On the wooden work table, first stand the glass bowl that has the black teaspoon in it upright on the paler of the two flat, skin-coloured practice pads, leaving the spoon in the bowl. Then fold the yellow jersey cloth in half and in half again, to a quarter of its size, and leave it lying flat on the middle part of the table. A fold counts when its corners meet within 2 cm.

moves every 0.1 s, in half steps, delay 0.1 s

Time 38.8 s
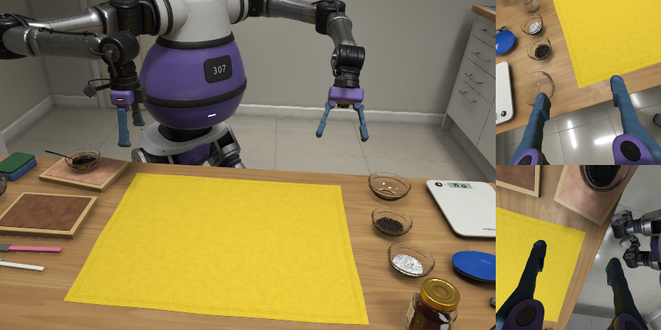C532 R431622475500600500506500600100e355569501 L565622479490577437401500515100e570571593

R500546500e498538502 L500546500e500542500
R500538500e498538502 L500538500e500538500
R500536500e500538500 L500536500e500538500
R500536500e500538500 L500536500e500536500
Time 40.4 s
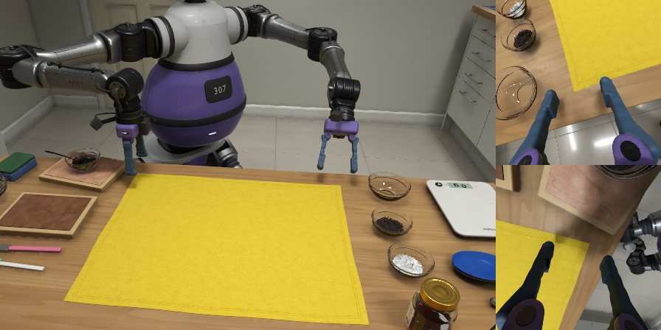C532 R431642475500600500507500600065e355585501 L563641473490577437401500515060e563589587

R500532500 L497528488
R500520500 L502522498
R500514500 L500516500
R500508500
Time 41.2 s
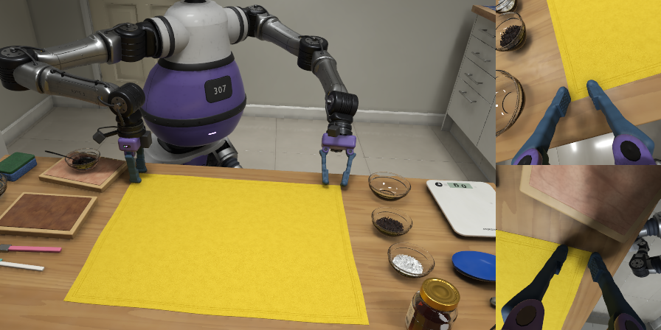C532 R431650476501600500507500600036e355585501 L562649469490577436401500515030e556594582

L500510498
R500508500
L502508500
hold
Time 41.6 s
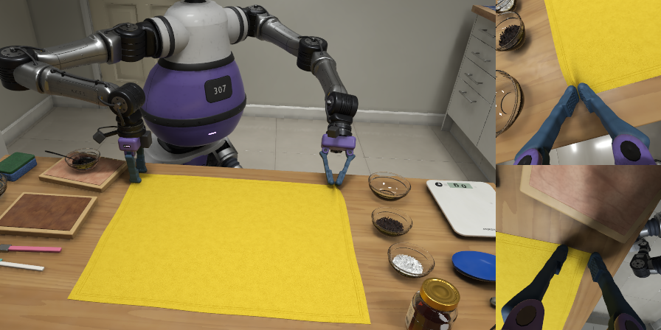C532 R431650476501600499507501600034e355585501 L562649469490576436401500515001e556595582

hold
hold
hold
hold
R498484496496498500500 L497488508500498500500
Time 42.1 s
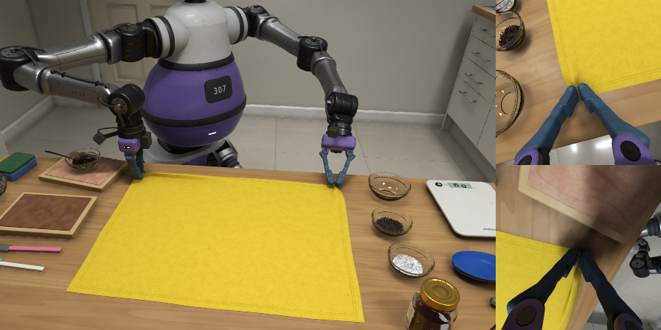C532 R431651476501600499507500600002e355586501 L562649469490576436401500515001e556595582

R497462490490496501500 L493464515498496500500
R495438486482494499500 L488432525496496500500
R493422483478492498500 L483414533496496500500
R493416481476490498500 L481408537496494502500
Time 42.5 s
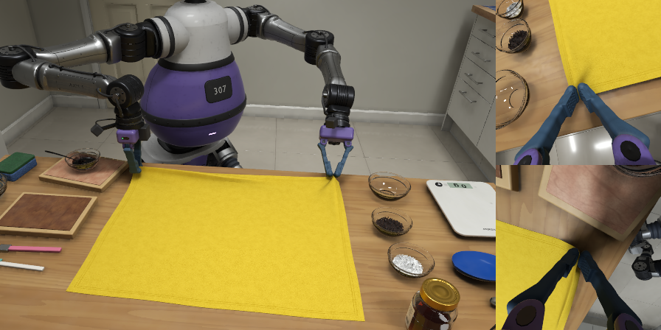C532 R430643474501600492504508600002e353584503 L561641472492576435401501513001e563588587

R496416480476490500500 L481410537496494502500
R496416480478492500500 L481408535496494502500
R494416479478490498500 L479408534496494502500
R493418481476490498500 L479408534496494500500
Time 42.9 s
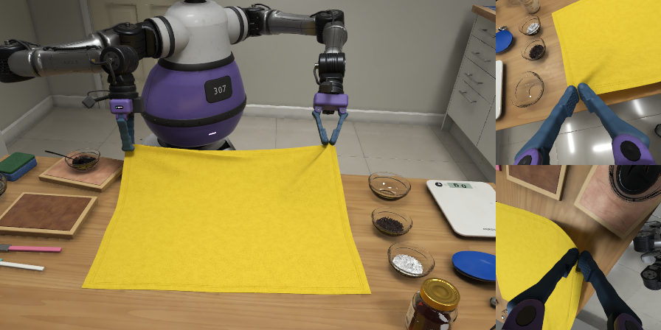C532 R429624469504597474497526597002e351583505 L556621480495573432400501508001e571574597

R493418481476492498500 L481408535496496500500e509438535
R494416479476492498500 L481410535496496502500
R494416479476490498500 L481410535496494502500
R495416482476490500500 L481410535496494500500
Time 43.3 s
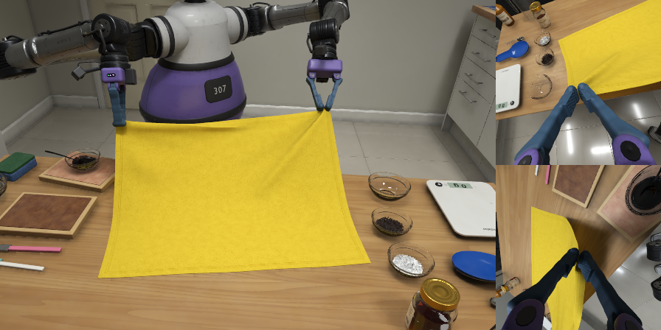C532 R428605465508590458491543590002e350582506 L552601488497570429400501504001e574560604

R495416482476492500500 L479410534496494500500
R494416479476492500500 L479412536496494502500
R492428479480492500500 L479426534496492504500
R489484487496498506500 L484486523495490508500
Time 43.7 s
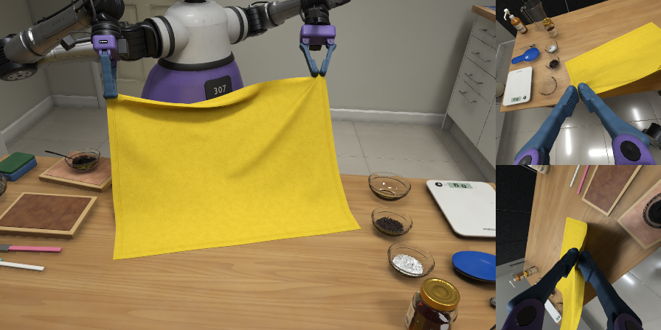C532 R426586461512581443485558580002e351581505 L547581496501568427400500499001e574550612

R488544497511506511500 L489552507497488512500e506506506
R488572501519510512500 L494584498497488512500
R488574503521510512500 L494584496495488512500
R490570505521510512500 L494584498497490512500
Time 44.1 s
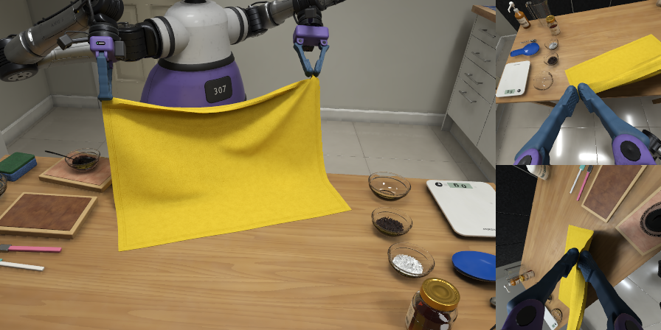C532 R424591459505584446483554582002e351581505 L545587498503566425401493490001e575550614

R492568505521510512500 L494582498497490512500
R492554503515508509500 L494564498497492508500
R494538502512506505500 L496544500498494506500e503518492
R496520502 L498524500
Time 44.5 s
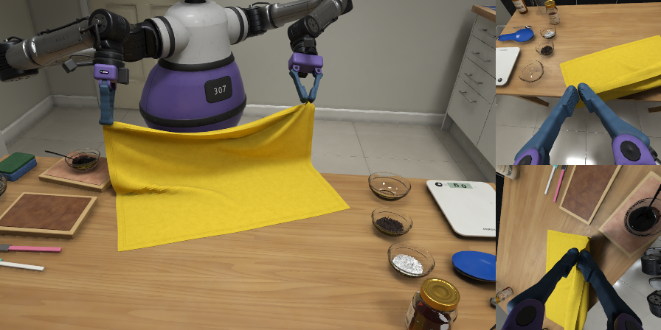C532 R421606460494591459486539591002e352582504 L543604498503564423403484483001e577558611

hold
hold
hold
hold
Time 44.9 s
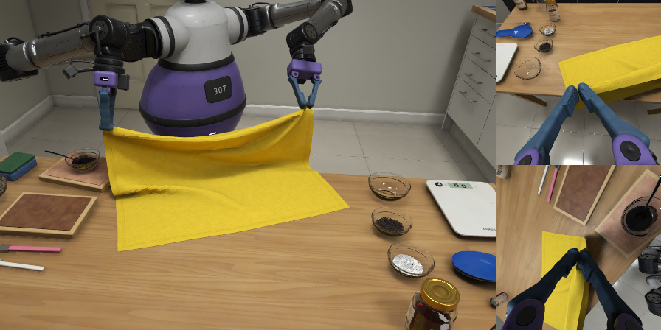C532 R421608460493592461487538592002e352582504 L543607498503563423403483482001e577558611

R500500500500500502500
hold
hold
R500500500
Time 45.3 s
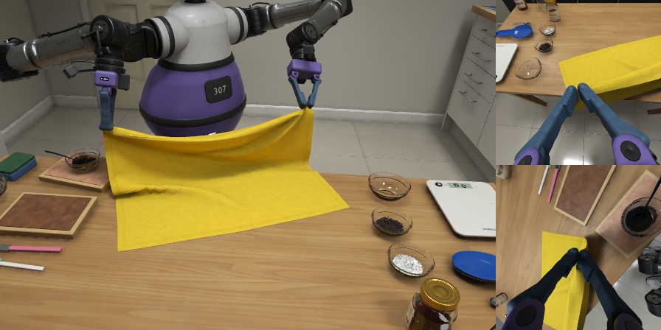C532 R421608460493592461486538592002e352582504 L543606498503563423403483482001e577558611

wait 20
R505510490502508496500 L505508490499492508500
R508520479506516494500 L508520479497482518500
R513532465509522493500 L511532465492474525500
R515540457509528489500 L514538455489468533500
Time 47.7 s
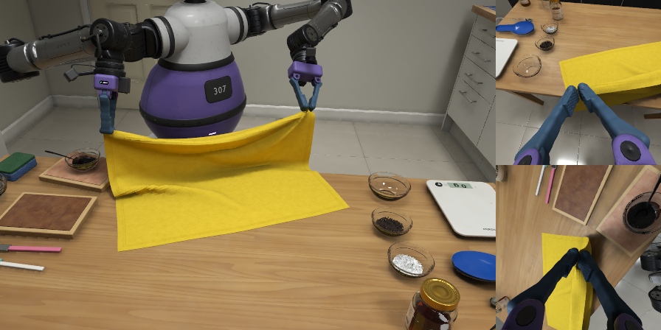C532 R422610458492593464493536593002e354583502 L544608496504563422406477476001e577561609

R516544455511532489500 L516542451489464537500
R516544455511532489500 L518542451489464535500
R518542455511532489500 L518542453487464535500
R518542455511534489500 L516542453487464535500e482560469
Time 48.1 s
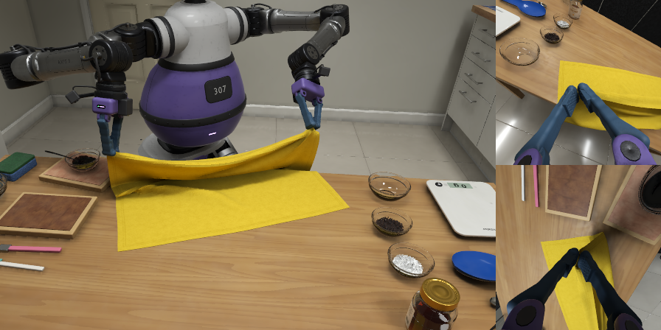C532 R425619448493596474517527595002e359585497 L548618485509558419424451456001e576574602

R516544453511534489500 L516542453489464537500e479554466
R516544453509532489500 L516542453489466535500
R518542453509530491500 L518542451489466533500
R518542451511528491500 L518542449489468533500
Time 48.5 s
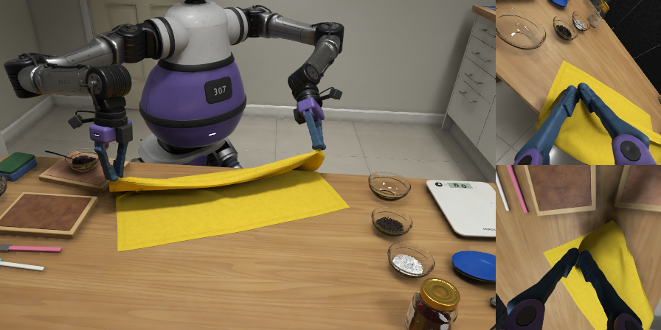C532 R429629438495599484543516589002e367588492 L551627475516555418455430445001e571587595

R516542453511522493500e540506479 L516540453490474527500
R513538459508518495500e537508483 L515536457492480519500
R513530463504514496500e537508483 L513532463495486514500
R513530467504510498500e537510485 L511530465497488510500
